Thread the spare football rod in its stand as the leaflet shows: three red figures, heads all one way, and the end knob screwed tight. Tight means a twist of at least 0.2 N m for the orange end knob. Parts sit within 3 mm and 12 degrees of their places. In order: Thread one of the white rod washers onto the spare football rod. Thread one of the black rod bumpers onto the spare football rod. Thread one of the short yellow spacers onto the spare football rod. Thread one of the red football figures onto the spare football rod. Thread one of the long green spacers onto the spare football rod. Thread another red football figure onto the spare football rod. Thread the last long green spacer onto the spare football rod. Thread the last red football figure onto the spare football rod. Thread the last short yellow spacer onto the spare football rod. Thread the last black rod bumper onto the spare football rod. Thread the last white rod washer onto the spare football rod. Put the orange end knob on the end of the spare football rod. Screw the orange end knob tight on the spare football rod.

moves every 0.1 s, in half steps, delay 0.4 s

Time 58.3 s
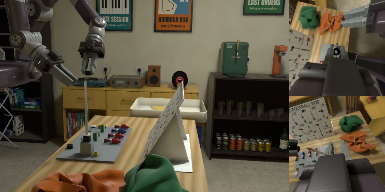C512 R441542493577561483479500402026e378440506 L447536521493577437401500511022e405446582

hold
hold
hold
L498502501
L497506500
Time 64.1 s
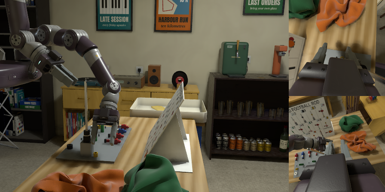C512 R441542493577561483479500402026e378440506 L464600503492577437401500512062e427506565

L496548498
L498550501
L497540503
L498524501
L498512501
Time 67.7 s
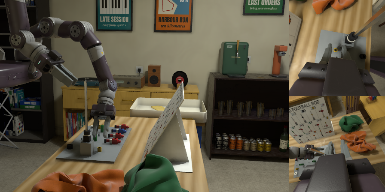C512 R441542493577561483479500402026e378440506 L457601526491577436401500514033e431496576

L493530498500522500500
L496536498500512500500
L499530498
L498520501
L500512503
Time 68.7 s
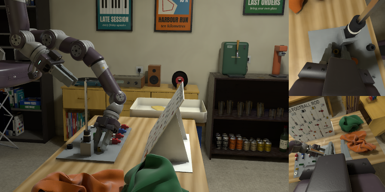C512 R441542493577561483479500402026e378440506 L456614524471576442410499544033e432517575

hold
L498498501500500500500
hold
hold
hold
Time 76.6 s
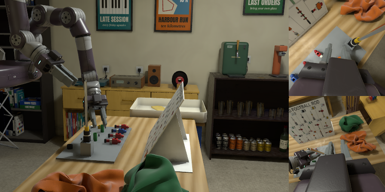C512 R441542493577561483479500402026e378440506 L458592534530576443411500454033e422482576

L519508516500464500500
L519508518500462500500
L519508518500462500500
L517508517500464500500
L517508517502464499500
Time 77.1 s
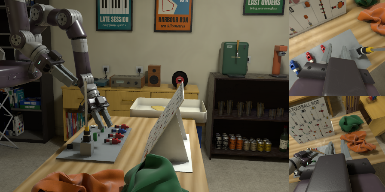C512 R441542493577561483479500402026e378440506 L463595538547577456432500427033e419484574

L516508518502464499500
L516508518499464498500
L516508518499464498500
L516506518502466499500
L509504513502474499500
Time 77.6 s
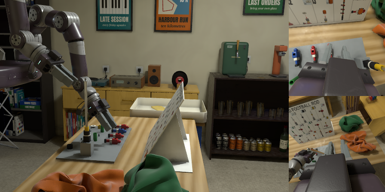C512 R441542493577561483479500402026e378440506 L469598543559577475461500408033e417487569

L505502509500482500500
L504500505500490500500
hold
hold
hold
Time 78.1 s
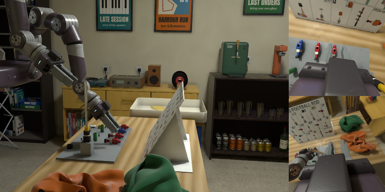C512 R441542493577561483479500402026e378440506 L473600547564577492489500401033e417490565

L501516504
L504536505500502500500
L503548503
L500550503
L497540503
L497524503
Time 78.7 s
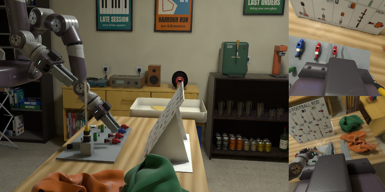C512 R441542493577561483479500402026e378440506 L473602547564577494491500400033e417492564

L497512503
L498504501
hold
hold
L498500501500500500477
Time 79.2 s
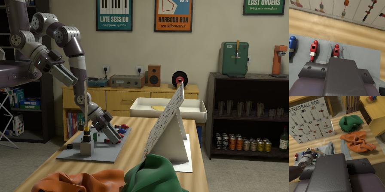C512 R441542493577561483479500402026e378440506 L474613548564577494491500400033e419503564

hold
hold
hold
hold
hold
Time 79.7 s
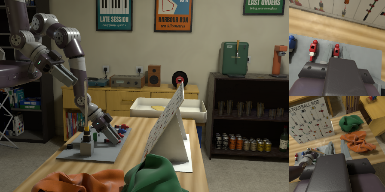C512 R441542493577561483479500402026e378440506 L474614548564577494491500400018e419504564

L498478501
L497454503
L493430498500504500500
L490418495499508498500
L489428491500520500500
L487446488500532500500
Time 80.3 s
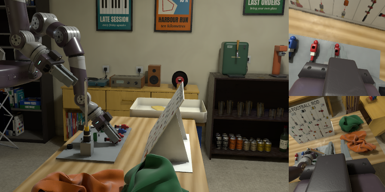C512 R441542493577561483479500402026e378440506 L474611548564577494490500400017e419503564

L485448486500538500500
L481442484500540500500
L478438484500540500500
L477438483500540500500
L477438483500540500500
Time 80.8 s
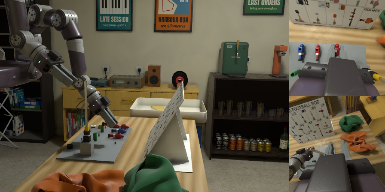C512 R441542493577561484479500402026e378440506 L471594545562577482472500404017e416486567

L479438481500540500500
L480438483498540501500
L476440484498540501500
L476438484500540500500
L476438484500540500500
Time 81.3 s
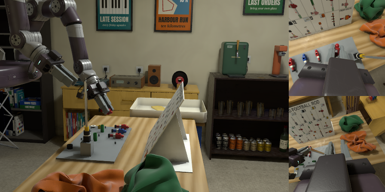C512 R441542493577561484479500402026e378440506 L465578540552576461440501420017e412471575

L474438485498540501500
L474440485498540501500
L474440485500540500500
L473440487500540500500
L474442488498540501500
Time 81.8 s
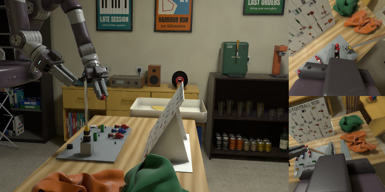C512 R441542493577561483479500402026e378440506 L460562536535576446415501447017e410458581

L475448487498540501500
L480458489501540502500
L482466489501538502500
L483472486500532500500
L482472479500526500500
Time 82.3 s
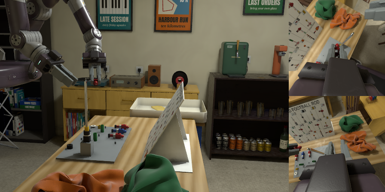C512 R441542493577561483479500402026e378440506 L453546532513576436402501481017e407448586

L480474462
L481476445
L485486446
L490498461
L496500477497500500500
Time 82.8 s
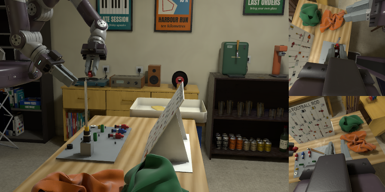C512 R441542493577561483479500402026e378440506 L449538527494577436400500510017e406446585

L496498490
hold
hold
L498498501
hold
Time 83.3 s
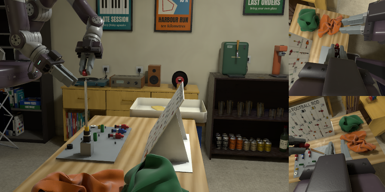C512 R441542493577561483479500402026e378440506 L447536516493577436401500510017e405447580

L498500501
L498504501
L498508504
L498510504
L498510501
L498510501
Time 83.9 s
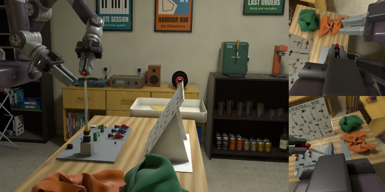C512 R441542493577561483479500402026e378440506 L446536515493576436401500510017e405447580

L498508501
L497508503
L497510503
L498510501
L498508501
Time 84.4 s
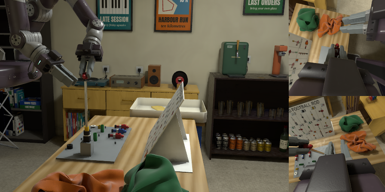C512 R441542493577561483479500402026e378440506 L447539516493576436401500511017e406448579

hold
hold
hold
L497516503
L498536501
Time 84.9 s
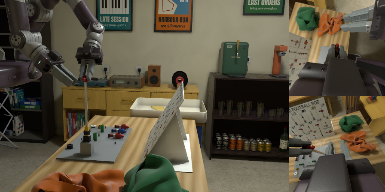C512 R441542493577561483479500402026e378440506 L447542516493576436401500510017e407450578

L498560501
L500578503
L500588503
L498590501
L498590501
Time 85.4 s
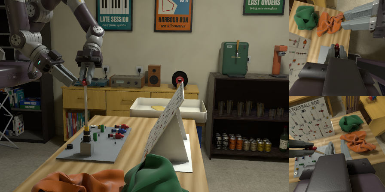C512 R440542493577561483479500402026e378440506 L446546516493576436401500511017e409452577

L500588503
L500576503
L498562501
L497540503
L497520503
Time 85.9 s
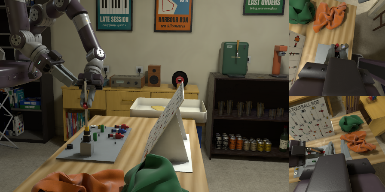C512 R441542493577561483479500402026e378440506 L447570515493577436401500511017e418468572

L500508503
L498504501500500500516
hold
hold
hold
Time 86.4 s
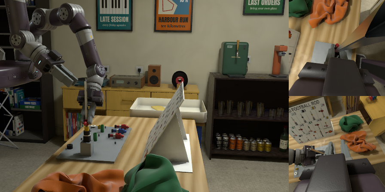C512 R441542493577561483479500402026e378440506 L447584515493576436401500511017e422479570

hold
hold
L500492521
L502488546
L506488574
L507492594499498498500
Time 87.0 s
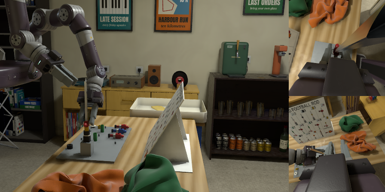C512 R441542493577561483479500402026e378440506 L447585515493576436401500511033e422480570

L507516600500492500500
L504544597500484500500
L502564588500480500500
L499568578502482499500
L497554558503486500500
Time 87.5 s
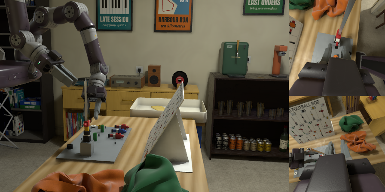C512 R441542493577561484479500402026e378440506 L448583533495576435400501509033e425476579

L499534538503490500500
L500518521
L499508511
L498504504500498500500
hold
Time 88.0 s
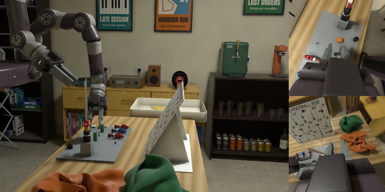C512 R441542493577561483479500402026e378440506 L449598552504576435400500494033e430486592

L497498500
hold
hold
hold
hold
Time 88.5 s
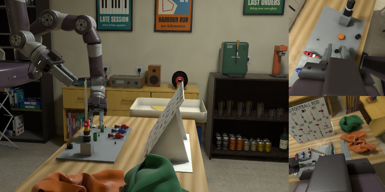C512 R441542493577561483479500402026e378440506 L449601554505576436400500492033e431489595

hold
L499498498
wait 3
L496516498
L493534495
L495544497
L497546500
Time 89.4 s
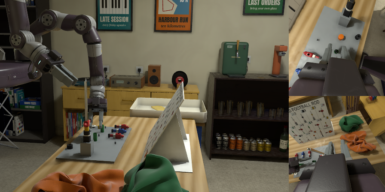C512 R441542493577561483479500402026e378440506 L449600554505577436400500492033e431489594

L498536501
L498522501
L498510501
L498504501
hold
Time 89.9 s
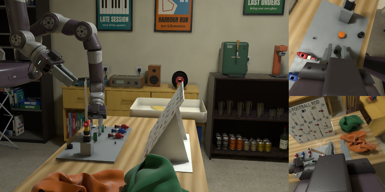C512 R441542493577561483479500402026e378440506 L448610553505576436400500492033e432497593

hold
L497500500500502500477
hold
L498498501
hold
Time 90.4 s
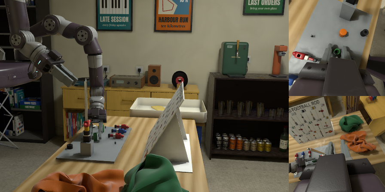C512 R441542493577561483479500402026e378440506 L448613553505576436400500492033e433501593

hold
L497498500500500500493
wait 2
L498480501
L500458500
L498430494
L497410487500502500500
